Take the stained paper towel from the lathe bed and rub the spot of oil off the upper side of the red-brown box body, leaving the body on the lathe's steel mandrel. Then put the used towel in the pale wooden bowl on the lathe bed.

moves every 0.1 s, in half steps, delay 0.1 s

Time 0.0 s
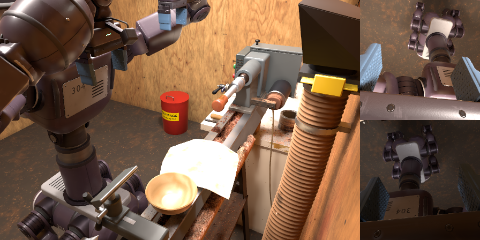C530 R454557398501600500452500412094e415551333 L493547484500600500452500412094e515542557

hold
Re489488499
Re473468499
Re457450499
Re455446503
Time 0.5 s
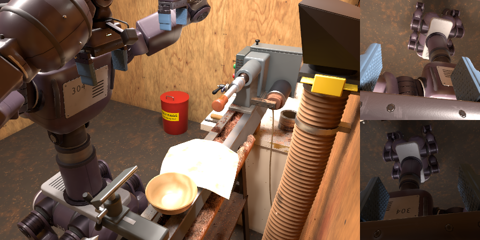C530 R454557398501600500452500412094e413549333 L493547484500600500452500412094e515542557

Re459450505
Re459450507
Re459452507
Re462454511 Le501500498
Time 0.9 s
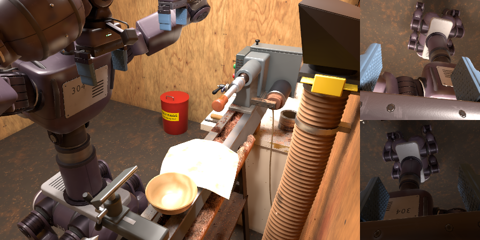C530 R454557398500600500452500412094e404538334 L493547484500600500452500412094e515542557

Re467456514
Re467458514
R501498498e469460515
Re471462516
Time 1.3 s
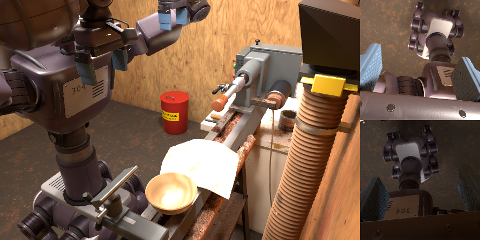C530 R454557399501600500452500412094e397529336 L493547484500600500452500412094e515542557

Re472460519
hold
hold
hold
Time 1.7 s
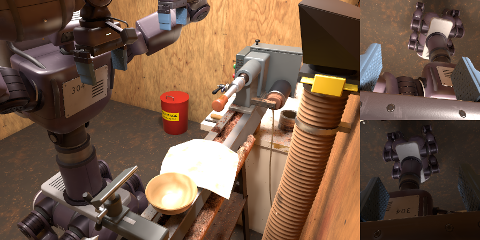C530 R454557399501600500452501412094e392522339 L493547484500600500452500412094e515542557

R518514505
R537528511
R559544521
R572554523
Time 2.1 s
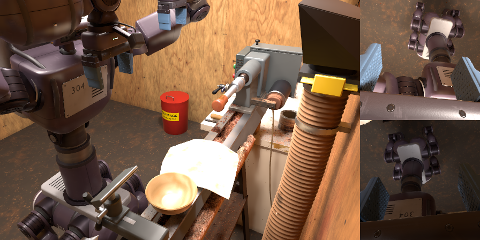C530 R459560400501600500452501412094e396523340 L493547484500600500452500412094e515542557

R579562527e579508523
R583564527498500499500
R585566528
R585568528
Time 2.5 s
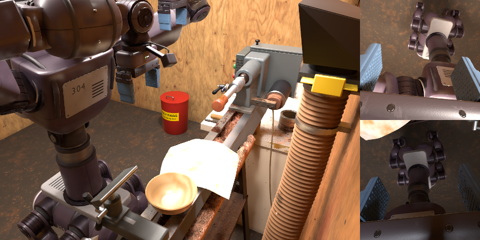C530 R475572405500600500452500412094e412525344 L493547484500600500452500412094e515542557

R583572527
R580574525e577532533
R577578526e572532535
R572580526e569536536
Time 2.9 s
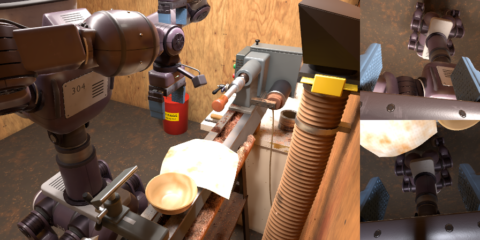C530 R491587411500600500452500412094e428531350 L493547484500600500452500412094e515542557

R569586524
R565590520
R557594517
R548594517
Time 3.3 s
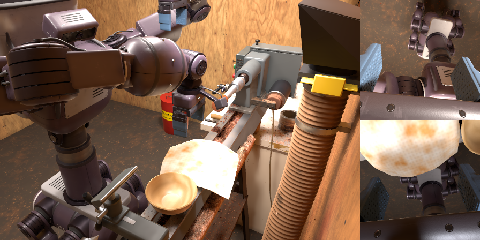C530 R505604415500600500452500412094e442540356 L493547484500600500452500412094e515542557

R538588514e540546527
R529578509
R518558505
R510542503
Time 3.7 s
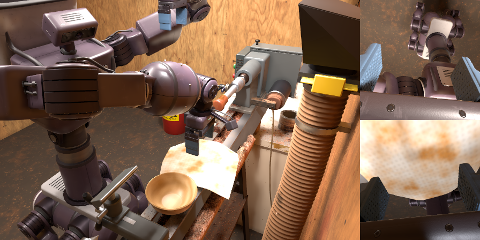C530 R512621418500600500452500412094e451550362 L493547484500600500452500412094e515542557

R506522501
hold
hold
hold
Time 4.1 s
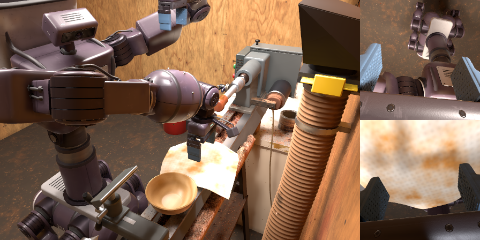C530 R513625418500600500452500412094e452553362 L493547484500600500452500412094e515542557

hold
R497512501
R497524501
R495534502
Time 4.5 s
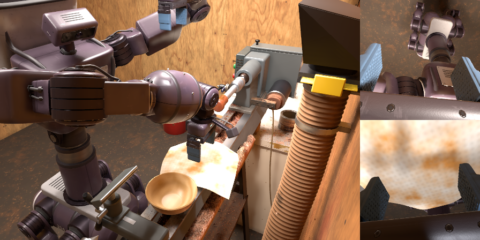C530 R513626418500600500452500412094e452553362 L493547484500600500452500412094e515542557

R496536503
R496534503
R497530501
R497522501
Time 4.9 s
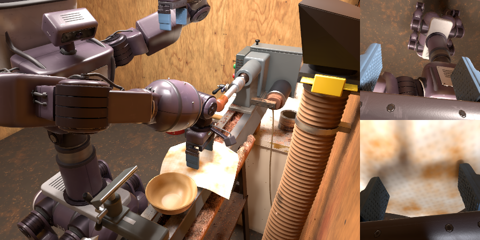C530 R512634418500600500452500412094e454558362 L493547484500600500452500412094e515542557

R500514500
hold
R498508499
hold
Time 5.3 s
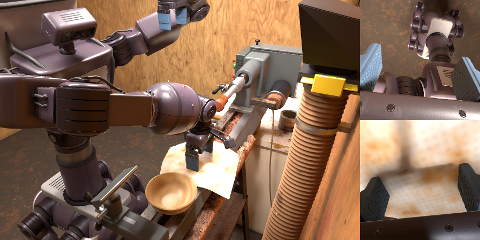C530 R512635418501600501452501412094e454559362 L493547484500600500452500412094e515542557

R498508499497500501500
hold
hold
R498508499499500502490
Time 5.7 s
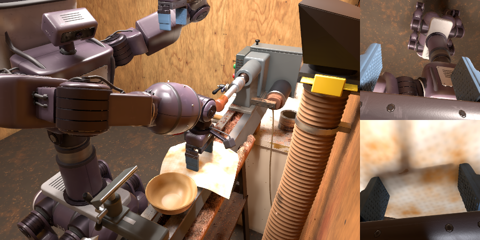C530 R512635418501600501452501412094e454559362 L493547484500600500452500412094e515542557

R498508499499500502490
R498508499497500501490
hold
R498508499499500502490
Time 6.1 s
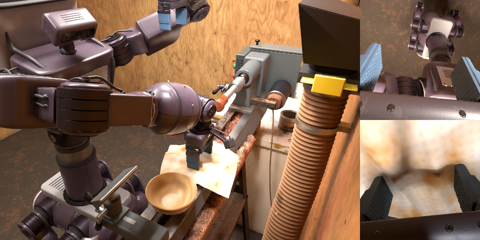C530 R512635419501600500452501412084e454559362 L493547484500600500452500412094e515542557

R498508499499500502490
R498508499497500501490
R499508497497500501490
R499508497499500502490
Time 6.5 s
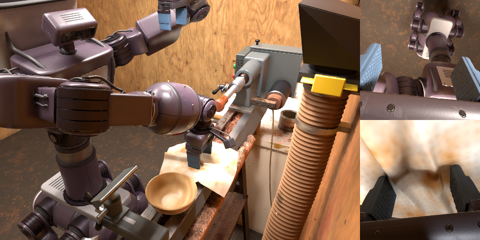C530 R512635419501600500452501412074e454559362 L493547484500600500452500412094e515542557

R499508497499500502490
R499508497497500501490
R498508499497500501490
R499508497497500501490
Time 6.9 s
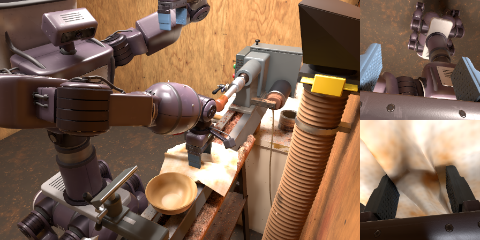C530 R512635419501600500452501412064e454559362 L493547484500600500452500412094e515542557

R499508497499500502490
hold
R499508497497500501490
R499508497497500501490
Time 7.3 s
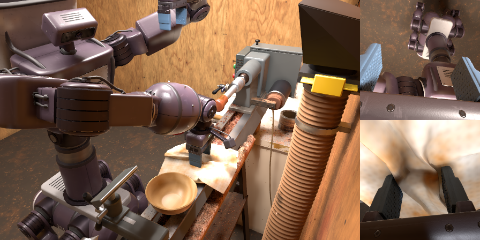C530 R512635419501600501452501412051e454559362 L493547484500600500452500412094e515542557

R499508497497500501490
R497508496499500502490
R497508496499500502490
R499508497499500502490
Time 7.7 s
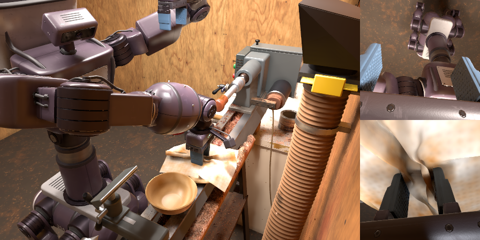C530 R512635419501600501452501412031e454559362 L493547484500600500452500412094e515542557

R498508499497500501490
R498508499497500501490
R499508497499500502490
R499508497499500502492
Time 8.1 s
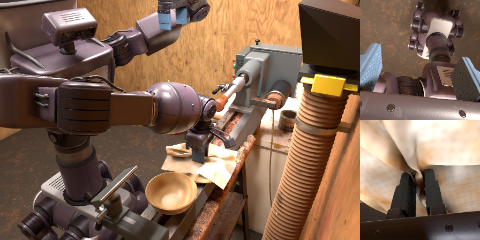C530 R512635419501600500452500412012e454559362 L493547484500600500452500412094e515542557

R499508497500500500494
hold
hold
hold
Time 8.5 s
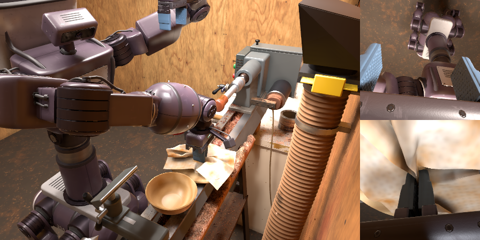C530 R512635419501600501452501412003e454559362 L493547484500600500452500412094e515542557

hold
hold
hold
hold
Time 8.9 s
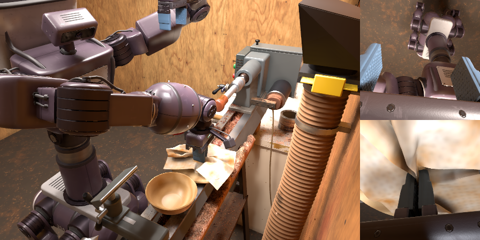C530 R512635419501600501452501412003e454559362 L493547484500600500452500412094e515542557

hold
hold
hold
hold
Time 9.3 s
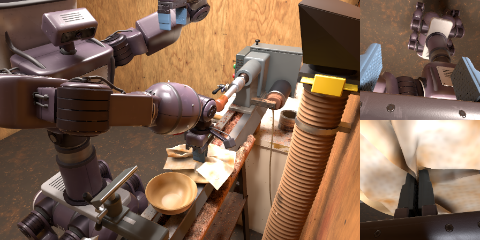C530 R512635419501600501452501412003e454559362 L493547484500600500452500412094e515542557

hold
hold
hold
hold
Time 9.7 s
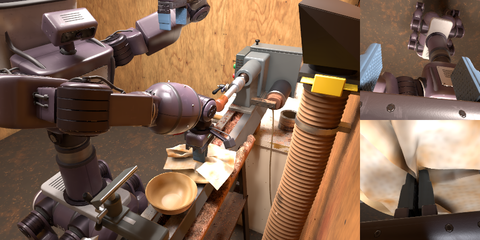C530 R512635419501600501452501412003e454559362 L493547484500600500452500412094e515542557

hold
hold
hold
hold
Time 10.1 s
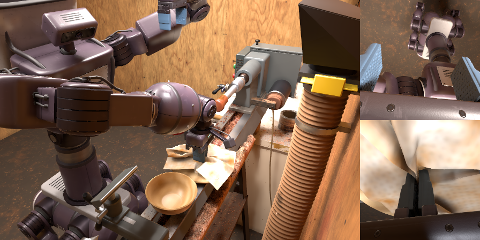C530 R512635419501600500452501412003e454559362 L493547484500600500452500412094e515542557

hold
hold
hold
hold
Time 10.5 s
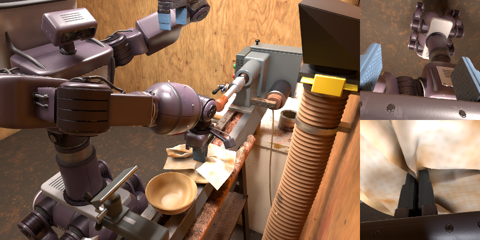C530 R512635419501600500452501412003e454559362 L493547484500600500452500412094e515542557

hold
R499500497
R499482497
R501456498
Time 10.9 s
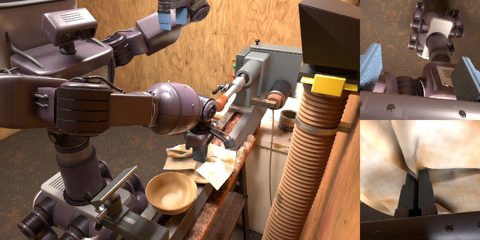C530 R512634418500600500452500412003e454559362 L493547484500600500452500412094e515542557

R500428500e489454503
R499406502
R499392502
R501384498
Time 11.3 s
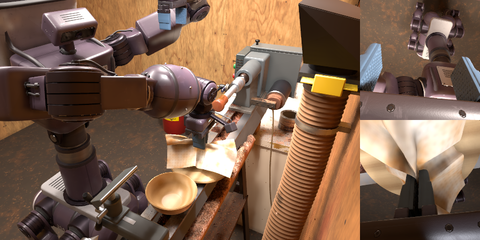C530 R512619418501600500452500412003e451551362 L493547484500600500452500412094e514542557

R503380499
R503376504e483440514
R502378508e485440519
R510384519e495450529
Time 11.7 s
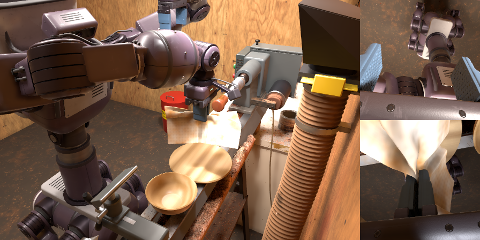C530 R512594419501600500452500412003e447540363 L493547484500600500452500412094e515542557

R523396538e511458550
R536418563
R548448588
R552480597
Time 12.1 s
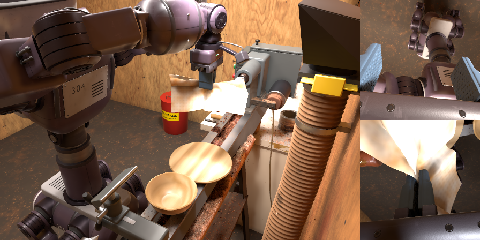C530 R517575428500600500452500412003e449531372 L493547484500600500452500412094e515542557

R550504591
R543512576
R532512559
R520508538
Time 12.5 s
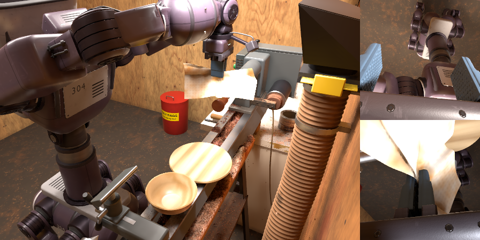C530 R527575445500600500452500412003e458533390 L493547484500600500452500412094e515542557

R509504516
hold
hold
R500502500
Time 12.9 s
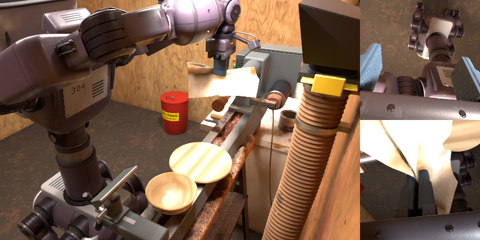C530 R529575448500600500452500412003e461534395 L493547484500600500452500412094e515542557

hold
hold
hold
R500502500
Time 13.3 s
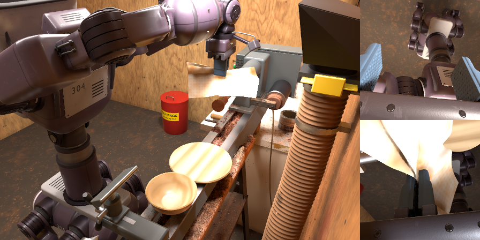C530 R529575448500600500452500412003e461534395 L493547484500600500452500412094e515542557

hold
hold
hold
hold
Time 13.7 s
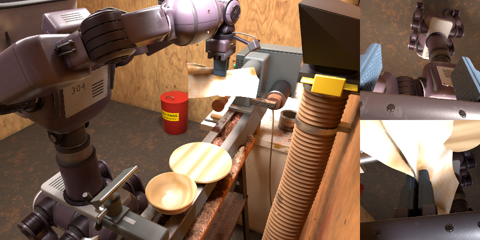C530 R529576448500600500452500412003e461534395 L493547484500600500452500412094e515542557

hold
R500516500e502500501
R500532500
R500548500
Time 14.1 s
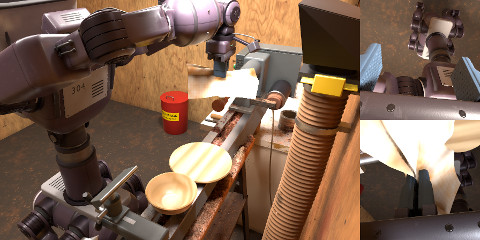C530 R529578448500600500452500412003e461534395 L493547484500600500452500412094e515542557

R501554498
R501558498
R500556500
R500550500
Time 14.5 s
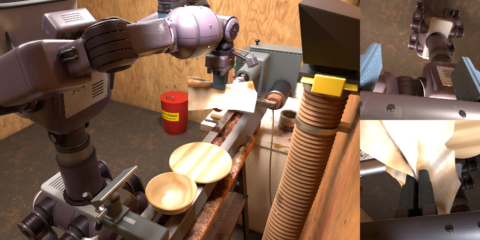C530 R529588448500600500452500412003e462538393 L493547484500600500452500412094e515542557

R500540500
R500528500
R500518500
R500510500
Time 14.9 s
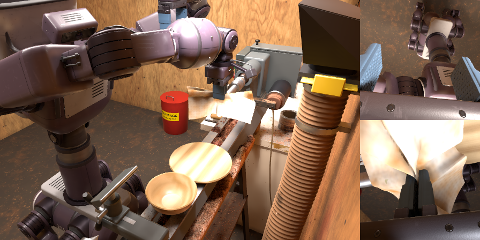C530 R529596448500600500452500412003e463543392 L493547484500600500452500412094e515542557

R500504500
hold
hold
R500506500
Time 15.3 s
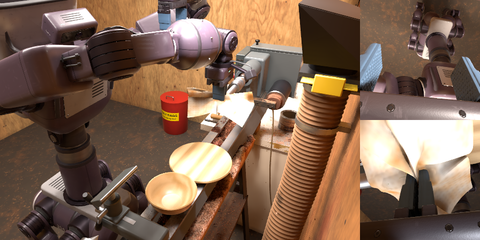C530 R529596448500600500452500412003e464543392 L493547484500600500452500412094e515542557

R500508500
hold
hold
hold
